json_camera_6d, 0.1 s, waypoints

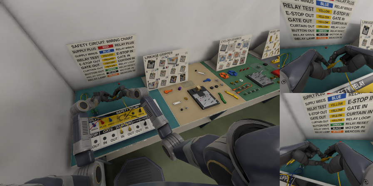R -173 31 715, -68 58 44, -25 -76 60, 14, tips 15 33 124, 24 63 125, 6 61 125, -10 40 61, -21 40 56. L -197 40 719, 64 27 71, 33 74 -58, 1, tips 16 -35 124, 16 -58 126, 6 -45 62, -10 -43 56, -22 -42 51. Base. Head -11 52. Camera 708, 0 -62 -78
{"right": {"position": [-0.173, 0.031, 0.715], "rotation": [-0.684, -0.299, -0.666, -0.253, -0.758, 0.601], "gripper": 0.014, "thumb": [0.015, 0.033, 0.124], "index": [0.024, 0.063, 0.125], "middle": [0.006, 0.061, 0.125], "ring": [-0.010, 0.040, 0.061], "little": [-0.021, 0.040, 0.056]}, "left": {"position": [-0.197, 0.040, 0.719], "rotation": [0.688, -0.614, -0.386, 0.333, 0.741, -0.583], "gripper": 0.001, "thumb": [0.016, -0.035, 0.124], "index": [0.016, -0.058, 0.126], "middle": [0.006, -0.045, 0.062], "ring": [-0.010, -0.043, 0.056], "little": [-0.022, -0.042, 0.051]}, "base": [0.000, 0.000, 0.000], "head": [-0.192, 0.899]}

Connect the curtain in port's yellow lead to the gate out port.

{"right": {"position": [-0.173, 0.032, 0.715], "rotation": [-0.684, -0.299, -0.666, -0.253, -0.758, 0.601], "gripper": 0.027, "thumb": [0.015, 0.026, 0.124], "index": [0.023, 0.067, 0.125], "middle": [0.006, 0.069, 0.125], "ring": [-0.010, 0.041, 0.063], "little": [-0.021, 0.040, 0.057]}, "left": {"position": [-0.198, 0.040, 0.719], "rotation": [0.693, -0.610, -0.384, 0.329, 0.742, -0.584], "gripper": 0.000, "thumb": [0.015, -0.044, 0.121], "index": [0.017, -0.048, 0.123], "middle": [0.006, -0.045, 0.062], "ring": [-0.010, -0.042, 0.056], "little": [-0.021, -0.041, 0.051]}, "base": [0.000, 0.000, -0.001], "head": [-0.190, 0.898]}
